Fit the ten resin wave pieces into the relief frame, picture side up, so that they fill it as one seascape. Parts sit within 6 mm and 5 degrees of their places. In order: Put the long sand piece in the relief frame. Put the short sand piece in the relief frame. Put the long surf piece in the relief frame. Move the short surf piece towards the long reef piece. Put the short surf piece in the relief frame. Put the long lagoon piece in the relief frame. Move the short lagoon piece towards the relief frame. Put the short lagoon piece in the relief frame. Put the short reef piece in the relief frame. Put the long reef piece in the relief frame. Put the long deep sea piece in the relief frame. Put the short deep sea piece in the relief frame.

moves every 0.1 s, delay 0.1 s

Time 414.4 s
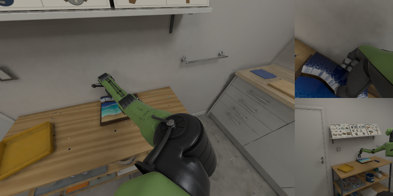C546 R423648398505598480477521595043t515518624i524576625m506576625r490543556e477596330 E443546

R501502498505499502500
R502502497504499502500
R501502498503499501500
R500502499
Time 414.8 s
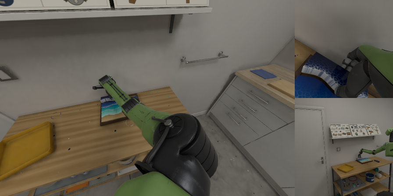C546 R424649397502599486475514596043t515518624i524576625m506576625r490543556e480601328 E443546

R499502499
hold
R500502499
R500502500
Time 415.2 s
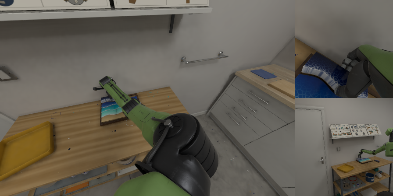C546 R424650397502599486475514596043t515518624i524576625m506576625r490543556e481602327 E443546

R500502500
R500501500
R500501499
R500502499
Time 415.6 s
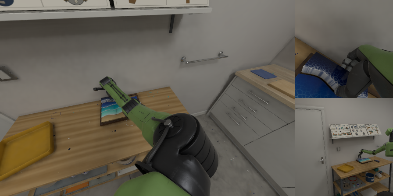C546 R424651397502599486475514596043t515518624i524576625m506576625r490543556e481602327 E443546

hold
R500501500
R499501499
R499501499500500500500
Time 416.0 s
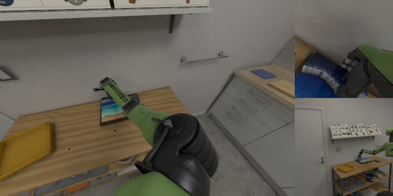C546 R424652397502599486475514596043t515518624i524576625m506576625r490543556e481603327 E443546

hold
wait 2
R500499499
R501499498
R501499497
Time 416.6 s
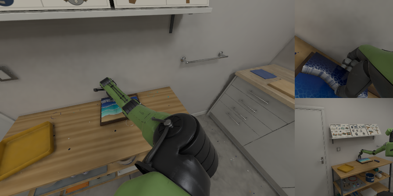C546 R424653397502599486475514596043t515518624i524576625m506576625r490543556e481603327 E443546

hold
R499500499
R499501499
hold
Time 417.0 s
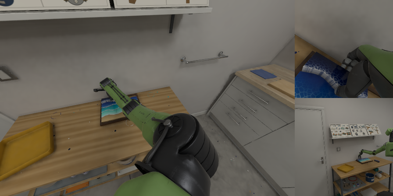C546 R424653396502599486475514596043t515518624i524576625m506576625r490543556e482604327 E443546

R500500499t503539486i498479495m500480494
R500500499
R499501499
hold
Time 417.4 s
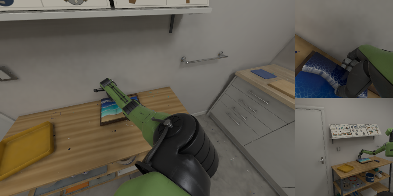C546 R424653396502599486475514596043t515519624i524576625m506577625r490543556e482604326 E443546

R500500500
R500500500500500500500
R500501500
R499501500
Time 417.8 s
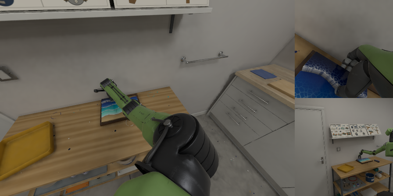C546 R424654396502599486475514596043t515519624i524576625m507577625r490543556e482604327 E443546

hold
R500501499
hold
R500499500
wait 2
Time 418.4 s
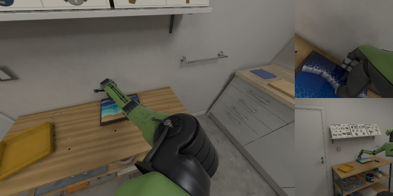C546 R424654396502599486475514596043t515519624i524576625m507577625r490543556e481603327 E443546

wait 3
Rt503536489i498481496m499481494
R500500499t501518497i499491499m500491498
Rt500499500i500501500m500500501
Rt500499500i500501500m500502500
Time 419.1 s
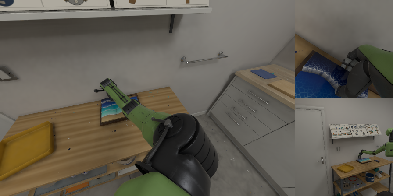C546 R424654396502599486475514596043t514518625i524576625m506577626r490543556e481603327 E443546

Rt500498500i500503500m500503500
Rt500497500i500503500m500503499
Rm500502500
Rt500497500i500499500m500499500r500498504
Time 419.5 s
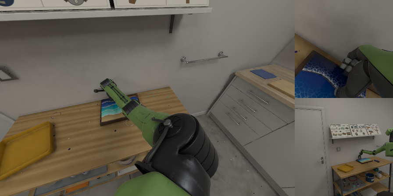C546 R424654396502599486475514596049t515515625i524579626m507580626r490543556e481604327 E443546

Rt500499500m500498500r500499505
Rt500501500r500499505
Rr500499506
hold
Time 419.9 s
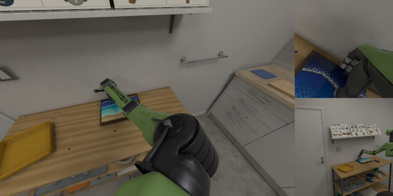C546 R424654396502599486475514596051t515513625i524579626m507579626r490542560e481604327 E443546

Rt500501500r500499504
hold
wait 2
R500499499
R500499498
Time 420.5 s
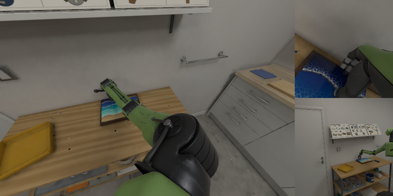C546 R424654396502599486475514596049t515514625i524579626m507579626r490540566e481604327 E443546

R500500497
Rm500499500
R500500498
R500499498
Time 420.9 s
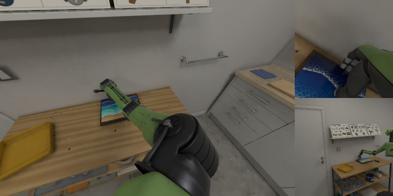C546 R424654395502599486475514596049t515515625i524579626m507579626r490540566e482604326 E443546

R500500497m500499499
Ri499499500m500498499
R500499499
R499498500i499498500
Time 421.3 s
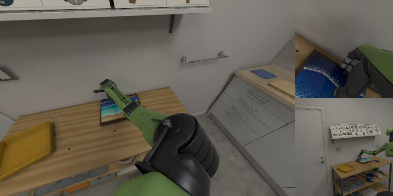C546 R424654395502599486475514596050t515515625i524580626m507580625r490540566e482605326 E443546

R499496501m499496500
R499494501i500497500
R500493500i500498499m500497499
R500494500
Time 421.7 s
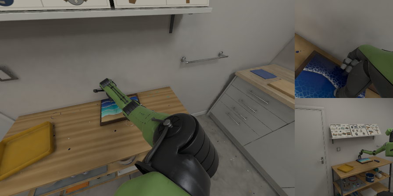C546 R423653395502599486475514596049t515515625i523579626m506579626r490540566e482604326 E443546

Rm500498499
Ri500501501m500501501
Rm500502501
hold
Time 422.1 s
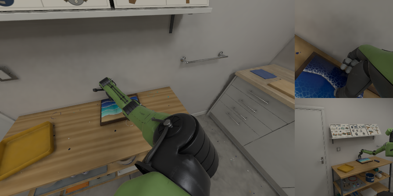C546 R423652395502599486475514596048t515515625i523578626m506578625r490540566e482604326 E443546

hold
R500499500
R500494500e500495500
R500486500e500487500
R500478500e500480500
R500475499e500478500
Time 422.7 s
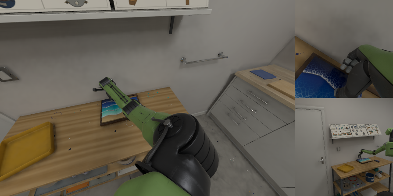C546 R423651395502599486475514596048t515515625i523578626m506578625r490540566e482604326 E443546

R500475499e500478500
R500479500e500478500
R500486500e500481499
hold
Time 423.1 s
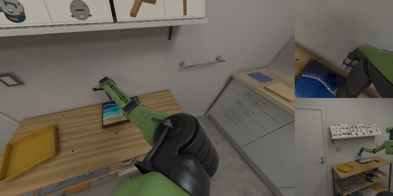C546 R423650395502599486475514596048t515515625i523578626m506578625r490540566e482604327 E443546

hold
hold
hold
hold
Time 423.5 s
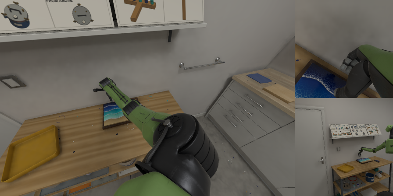C546 R423652395502599486475514596048t515515625i523578626m506578625r490540566e482604326 E443546

B497500503
B486500514
B470499530
R501498497 B454498544
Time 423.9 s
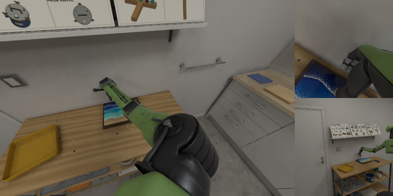C546 R424652395502599486475514596048t515515625i523578626m506578625r490540566e482604326 E443546

B445498551
R502497497 B443498553
B447498551
B458498542
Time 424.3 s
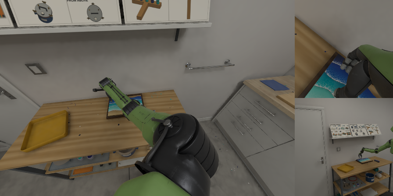C546 R423651396502599486475514596048t515515625i523578626m506578625r490540566e481604327 E443546

B474499525
hold
R499502503
hold
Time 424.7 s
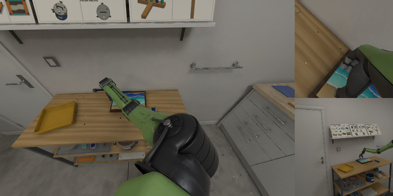C546 R423651396502599486474514596048t515515625i523578626m506578625r490540566e481604327 E443546

hold
hold
hold
hold
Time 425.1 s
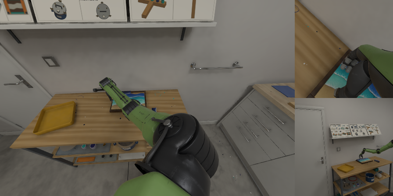C546 R423652396502599486475514596048t515515625i523578626m506578625r490540566e481604326 E443546

hold
hold
hold
hold
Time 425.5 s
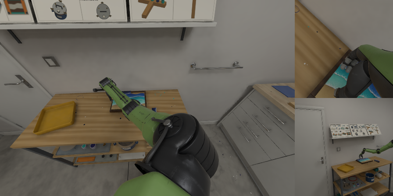C546 R423652395502599486475514596048t515515625i523578626m506578625r490540566e482604326 E443546

hold
hold
hold
hold
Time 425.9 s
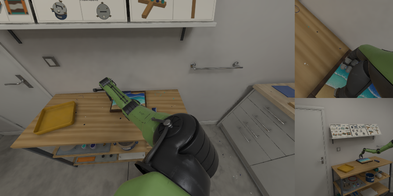C546 R423652395502599486475514596048t515515625i523578626m506578625r490540566e481604326 E443546

hold
R500496500e500497500
R500489500e500490500
R500482500e500482500
R500481500e500480500
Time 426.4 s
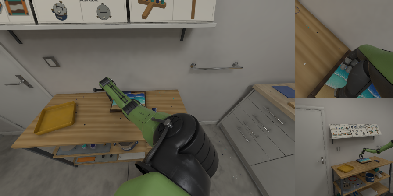C546 R423651395502599486475514596048t515515625i523578626m506578625r490540566e481604326 E443546

R500486499e500485500
hold
hold
hold
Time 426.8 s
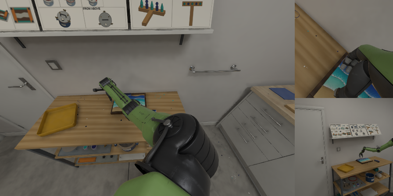C546 R423652396502599486475514596048t515515625i523578626m506578625r490540566e481604327 E443546

hold
R500499500
R502501501501500500500t500495500i500506500m500506500
R508507504504500502500t500493500i500508500m500508500
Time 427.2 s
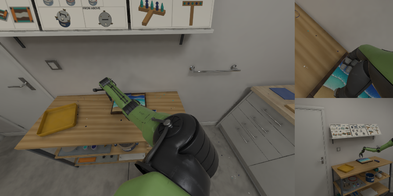C546 R423652395502599486475514596048t515515625i523578626m506578625r490540566e481604326 E443546

R516514507507501503500
R528519512512501504500
R536520514515500505500
R540520513516498506500
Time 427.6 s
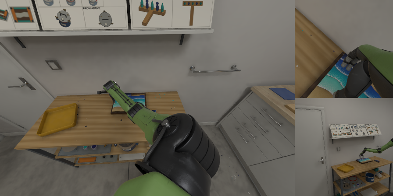C546 R429656399499600496475504597062t515508625i523586626m506586625r490540566e490610325 E443546

R540518510516497506500
R541515505515495505500
R542513501514493504500
R542510498513491503500
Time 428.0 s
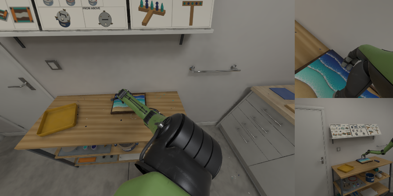C546 R445664404491598518472480594063t515508625i523586626m506586625r490540566e511620321 E443546

R542508496512489502500
R542505493511488500500
R541504490510486499500
R539503488508485498500
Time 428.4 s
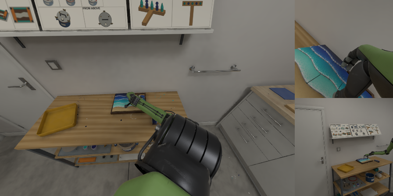C546 R462667403485593533460463584063t515508625i523586626m506586625r490540566e535621318 E443546

R537503486506485497500
R536502485504484496500
R534502484503483496500
R532503484502483495500
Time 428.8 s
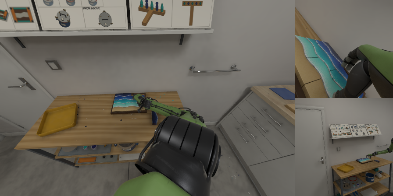C546 R478668397481590539441458569063t515508625i523586626m506586625r490540566e556611318 E443546

R530503483500484494500
R528503482499484493500
R526502483498484493500
R523502483498485493500
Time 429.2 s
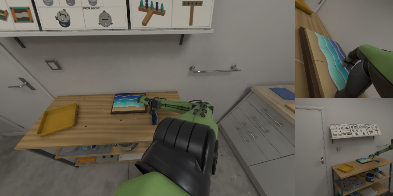C546 R490669391479591535424463553063t515508625i523586626m506586625r490540566e568598321 E443546

R521501484497486494500
R520500484496486494500
R519499486496487493500
R518500486495487493500
